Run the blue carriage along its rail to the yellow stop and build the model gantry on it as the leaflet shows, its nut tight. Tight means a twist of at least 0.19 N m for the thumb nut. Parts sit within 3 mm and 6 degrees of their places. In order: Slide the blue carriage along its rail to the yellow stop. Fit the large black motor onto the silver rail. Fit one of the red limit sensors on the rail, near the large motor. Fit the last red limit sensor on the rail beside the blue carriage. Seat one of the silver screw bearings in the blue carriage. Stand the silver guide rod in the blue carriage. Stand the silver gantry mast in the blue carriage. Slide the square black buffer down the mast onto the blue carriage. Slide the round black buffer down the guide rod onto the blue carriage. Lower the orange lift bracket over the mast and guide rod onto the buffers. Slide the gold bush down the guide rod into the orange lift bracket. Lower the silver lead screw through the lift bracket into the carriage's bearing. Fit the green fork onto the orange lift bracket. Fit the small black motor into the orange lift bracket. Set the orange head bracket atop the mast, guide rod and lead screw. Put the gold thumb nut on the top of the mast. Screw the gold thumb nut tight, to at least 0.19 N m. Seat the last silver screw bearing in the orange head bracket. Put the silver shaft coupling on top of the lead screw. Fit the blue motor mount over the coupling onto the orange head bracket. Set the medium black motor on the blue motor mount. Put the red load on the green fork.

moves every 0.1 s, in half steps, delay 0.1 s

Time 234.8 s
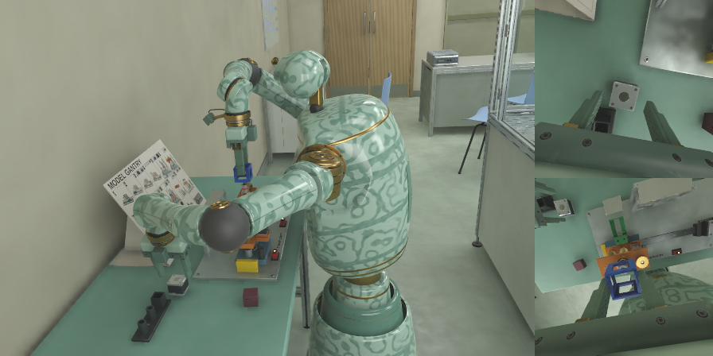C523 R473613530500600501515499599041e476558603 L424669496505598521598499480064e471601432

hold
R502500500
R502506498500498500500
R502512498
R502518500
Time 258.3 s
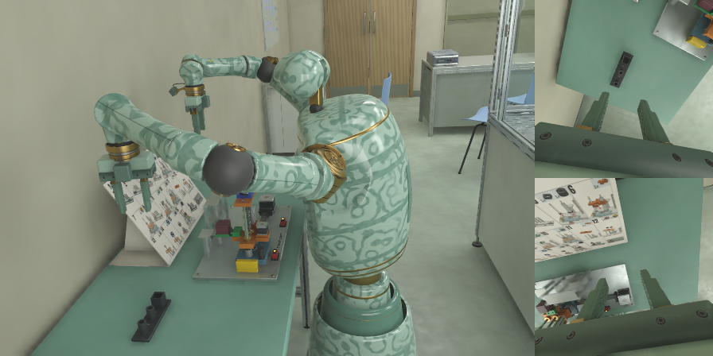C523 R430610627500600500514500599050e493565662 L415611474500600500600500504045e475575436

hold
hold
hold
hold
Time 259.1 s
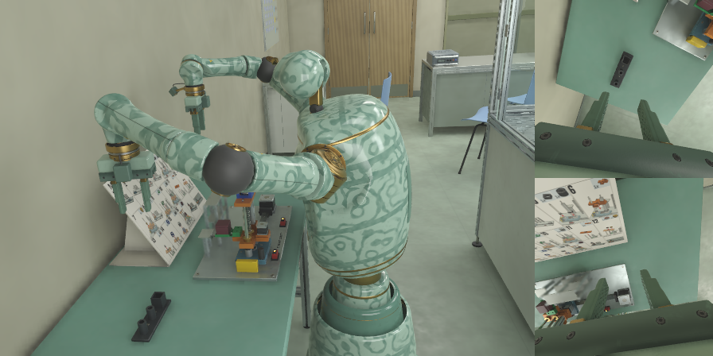C523 R430610627500600500514500599050e493565662 L415611474500600500600500504045e475575436

done
